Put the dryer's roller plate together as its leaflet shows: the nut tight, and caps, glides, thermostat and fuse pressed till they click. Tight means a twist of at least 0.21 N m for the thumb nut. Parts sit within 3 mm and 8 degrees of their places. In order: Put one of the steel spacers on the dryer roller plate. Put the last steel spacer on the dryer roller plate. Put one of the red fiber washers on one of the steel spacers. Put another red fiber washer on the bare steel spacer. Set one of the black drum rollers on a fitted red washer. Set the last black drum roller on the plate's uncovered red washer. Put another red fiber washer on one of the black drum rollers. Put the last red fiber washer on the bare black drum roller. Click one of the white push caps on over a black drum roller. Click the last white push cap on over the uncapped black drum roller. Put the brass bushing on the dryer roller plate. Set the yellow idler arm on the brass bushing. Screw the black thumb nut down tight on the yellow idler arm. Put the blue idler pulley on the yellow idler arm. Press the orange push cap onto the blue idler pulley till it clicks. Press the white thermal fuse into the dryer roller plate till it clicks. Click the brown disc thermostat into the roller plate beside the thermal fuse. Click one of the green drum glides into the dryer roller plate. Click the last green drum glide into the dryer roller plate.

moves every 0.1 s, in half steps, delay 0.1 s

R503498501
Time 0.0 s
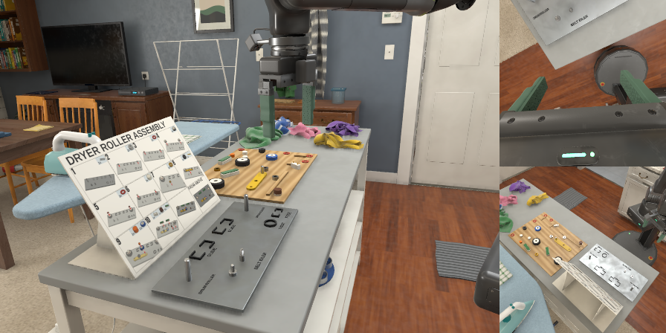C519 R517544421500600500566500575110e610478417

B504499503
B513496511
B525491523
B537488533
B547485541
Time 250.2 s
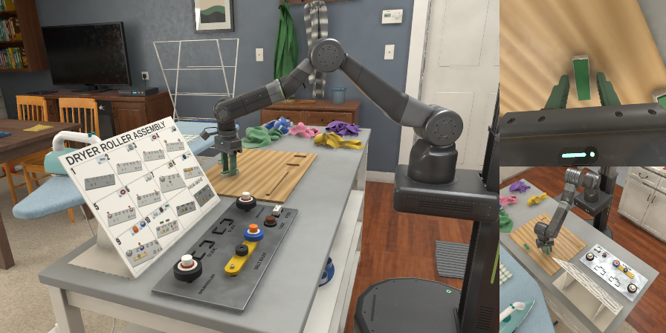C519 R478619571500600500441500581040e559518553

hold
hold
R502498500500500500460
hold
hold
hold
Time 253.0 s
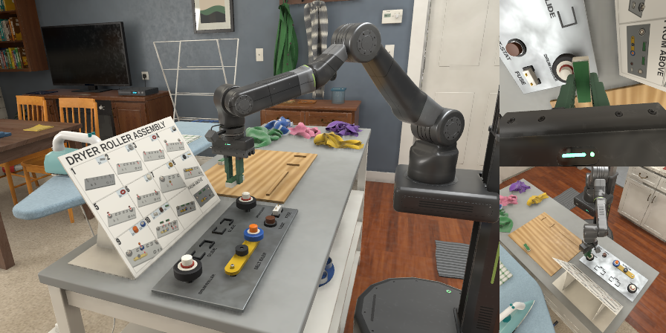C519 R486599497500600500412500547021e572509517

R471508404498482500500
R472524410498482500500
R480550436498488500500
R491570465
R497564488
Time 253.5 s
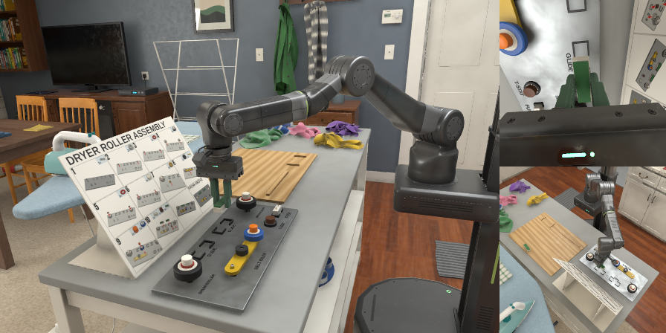C519 R479608474501600500406501535021e565529504

R502548498500500502500
R502524502
hold
R502498502
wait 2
R504500502
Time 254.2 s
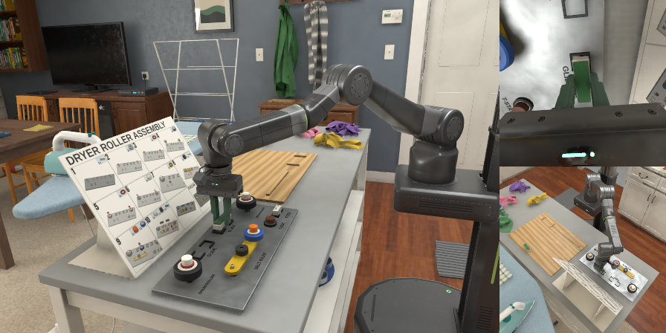C519 R478617473500600500406500534021e563534502

R504504502
R504506502
R504506502
R502506500
R502506500
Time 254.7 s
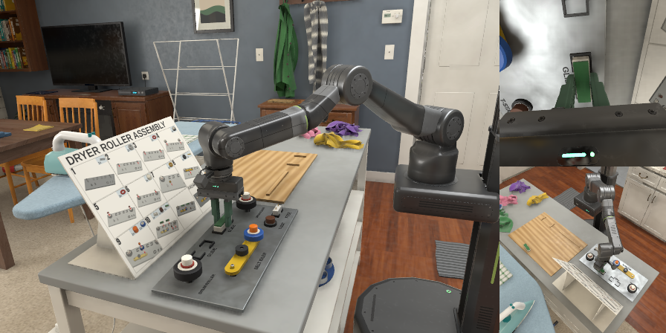C519 R479619473500600500406500534021e563534502

R502504502
hold
R502500502
R502500502500500500515
R502498502500500500514
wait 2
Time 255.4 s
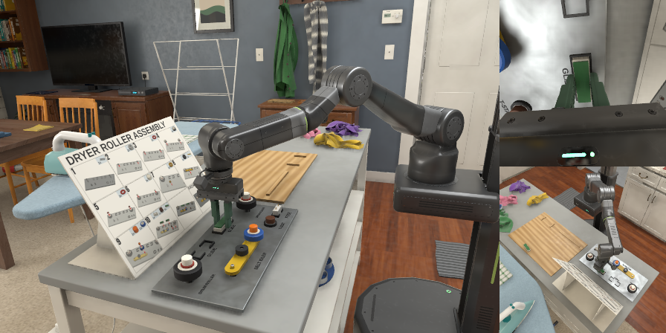C519 R478620473500600500406500534021e563535502

hold
hold
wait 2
R502464500
R502430504500500500505
R508410519
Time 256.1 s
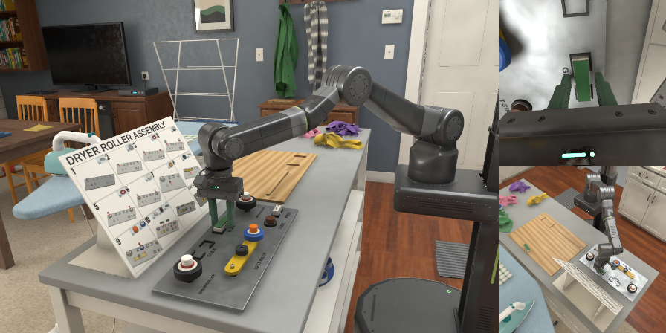C519 R478617473500600500406500535035e563534502

R512412539
R518438569500502500500
R527472594500504500500
R530490608500506500500
R530496608500506500500
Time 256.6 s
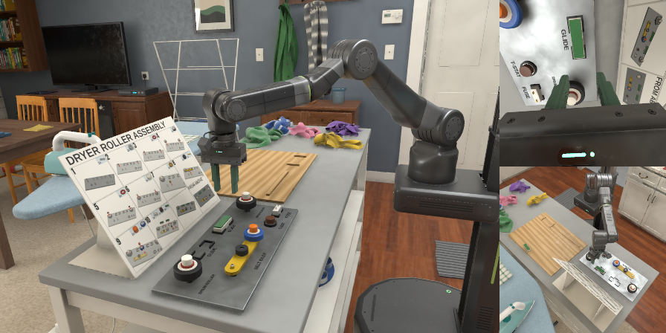C519 R482600487500600500407500536040e568517511

R530498608500504500500
R528498608500504500500
R524498610500504500500
R518498611502504500500
R510498610502504500500
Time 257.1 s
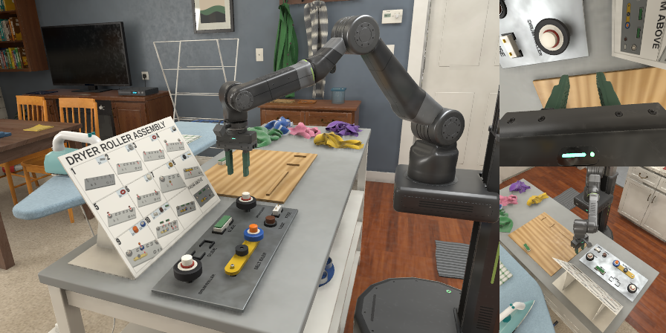C519 R489599517500600499408500540040e574503527

R504496610500504500500
R498498611500506500500
R492498609
R484500606502504500500
R478500606502506500500
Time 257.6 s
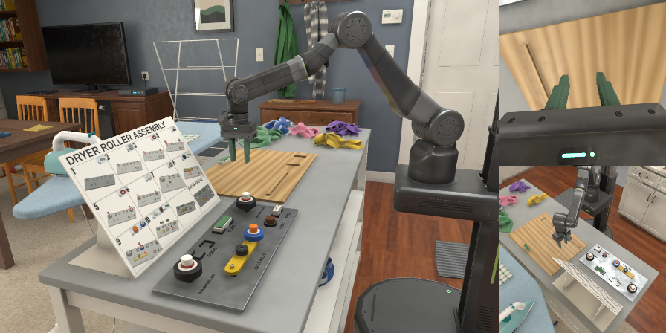C519 R489599548500600499410500544040e573501541

R474500607500506500500
R471498605500504500500
R471500605500504500500
R471500605500504502500
R472500607502504502500
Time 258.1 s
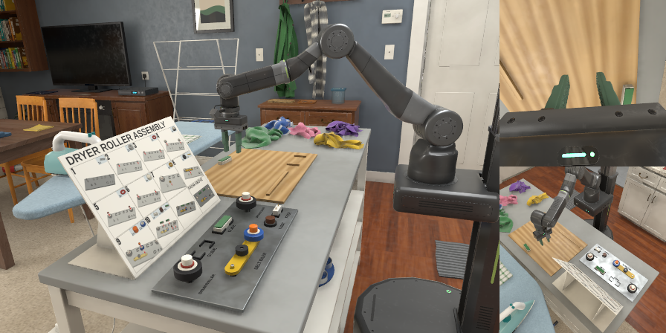C519 R481600577500600499412501548040e565509556

R473502605502504500500
R475510601500506500500
R478522592
R486542562
R493552529
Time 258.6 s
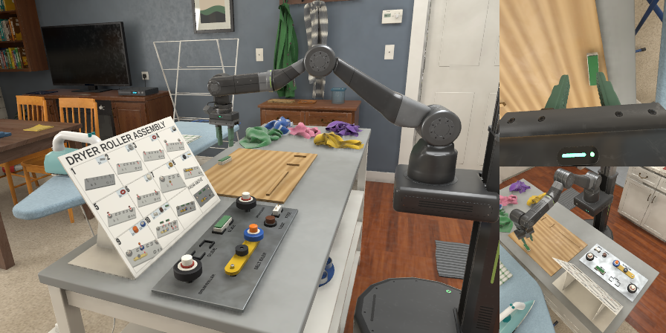C519 R473602605500600499414500552040e557525570

R497534508
hold
hold
hold
R502498500500502500500
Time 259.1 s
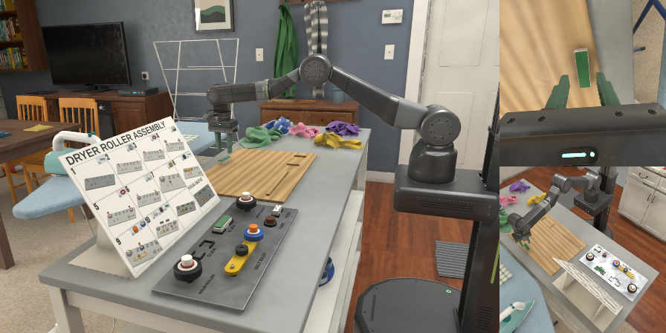C519 R472610609500600500414500552040e555530573

hold
R502508500500498500500
R502524498
R502534498500498500500
R502534500500498502500
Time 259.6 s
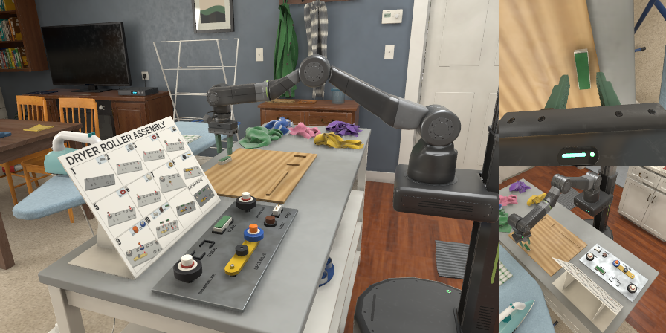C519 R472612609500600500414500551040e554531573

R500528500
R500520500500500500500
R502512500
R502502500
hold
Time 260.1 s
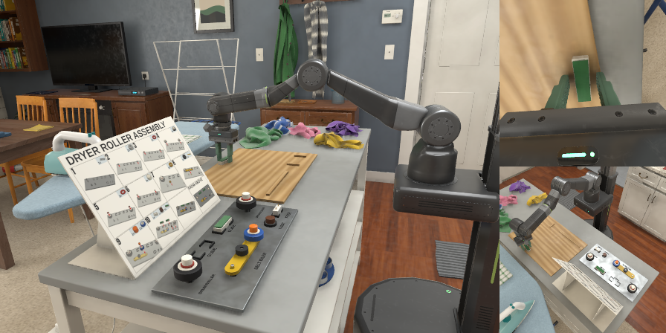C519 R472620609500600500414500551040e553534573

R502498500500500500460
hold
R502498500
hold
hold
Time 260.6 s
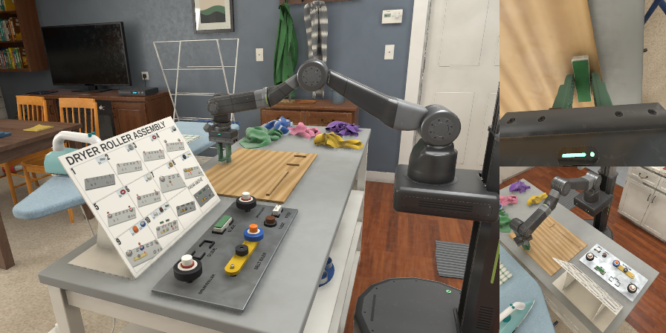C519 R472620609500600500414500551021e553534573

hold
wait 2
R502472500
R504444500
R512422495
R525418486
